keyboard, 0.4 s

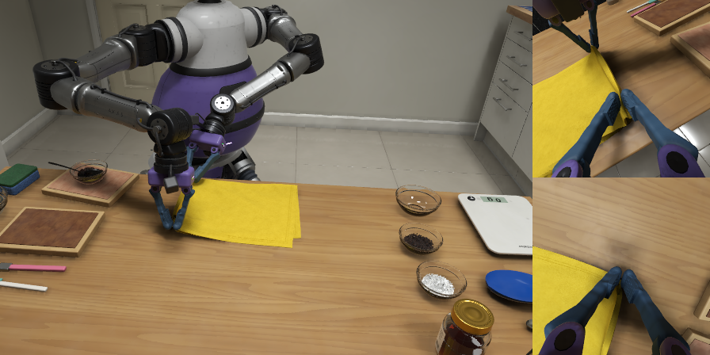R -187 569 726, -2 97 -24, -100 0 7, 2. L -174 567 914, -32 52 -79, -93 0 37, 3. Camera 1356, 1 53 85, 100 -2 0

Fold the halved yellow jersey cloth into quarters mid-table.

R> a8 f8 w1 z3 L> a7 f8 k1 e2 z2
